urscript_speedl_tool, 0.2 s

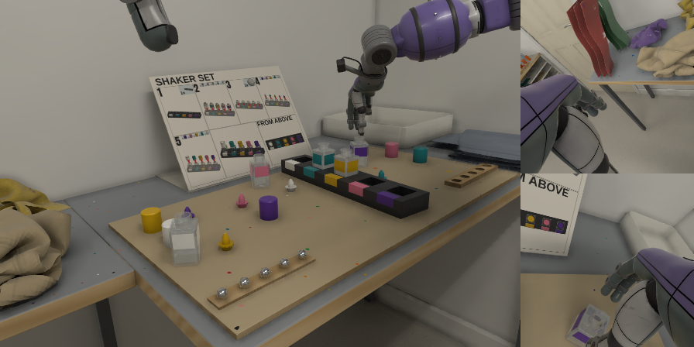R 239 203 1008, 0 100 0, -1 0 100, 54, tips 15 12 125, 24 81 126, 7 82 126, -10 40 66. L -106 -13 201, 0 100 0, 99 0 -11, 96, tips 15 12 123, 21 -106 124, 4 -106 125, -13 -107 122. Base. Camera 318, -2 30 95, 100 5 0

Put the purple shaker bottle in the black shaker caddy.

speedl(in_tool([-0.033, 0.027, 0.029, -0.01, -0.01, 0.01]), a=5) # right
rq_move(111) # right
set_thumb([0.000, 0.000, 0.000]) # right
set_index([0.000, 0.000, 0.000]) # right
set_middle([0.000, 0.000, 0.000]) # right
set_ring([0.000, 0.000, 0.000]) # right
speedl(in_tool([0.000, 0.000, 0.000, 0.00, 0.00, 0.00]), a=5) # left
rq_move(0) # left
set_thumb([0.000, 0.000, 0.000]) # left
set_index([0.000, 0.000, 0.000]) # left
set_middle([0.000, 0.000, 0.000]) # left
set_ring([0.000, 0.000, 0.000]) # left
set_base([0.000, 0.000, 0.00])
